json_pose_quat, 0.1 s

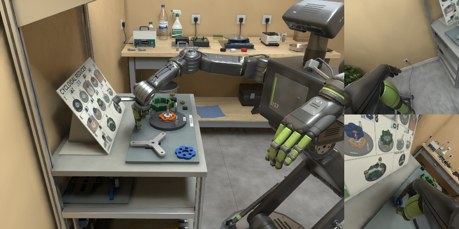R 574 -307 43, -1 -1 -100, -5 -100 1, 10, tips 16 29 124, 16 64 125, 7 45 63, -10 42 56, -22 41 51. L 351 307 260, -1 0 -100, -100 -1 1, 96, tips 15 12 123, 21 -106 124, 4 -106 125, -13 -107 122, -28 -104 102. Base. Camera 781 691 618, -30 -83 -46, -94 34 1
{"right": {"position": [0.574, -0.307, 0.043], "rotation": [0.007, 1.000, -0.026, -0.006], "gripper": 0.010, "thumb": [0.016, 0.029, 0.124], "index": [0.016, 0.064, 0.125], "middle": [0.007, 0.045, 0.063], "ring": [-0.010, 0.042, 0.056], "little": [-0.022, 0.041, 0.051]}, "left": {"position": [0.351, 0.307, 0.260], "rotation": [0.004, 0.710, -0.704, -0.001], "gripper": 0.096, "thumb": [0.015, 0.012, 0.123], "index": [0.021, -0.106, 0.124], "middle": [0.004, -0.106, 0.125], "ring": [-0.013, -0.107, 0.122], "little": [-0.028, -0.104, 0.102]}, "base": [0.000, 0.000, 0.000]}

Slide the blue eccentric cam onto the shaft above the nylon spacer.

{"right": {"position": [0.564, -0.310, 0.063], "rotation": [0.004, 0.997, 0.079, -0.006], "gripper": 0.000, "thumb": [0.018, 0.045, 0.120], "index": [0.018, 0.048, 0.120], "ring": [-0.010, 0.044, 0.055], "little": [-0.021, 0.041, 0.051]}, "left": {"position": [0.351, 0.307, 0.261], "rotation": [0.002, 0.710, -0.704, -0.001]}}
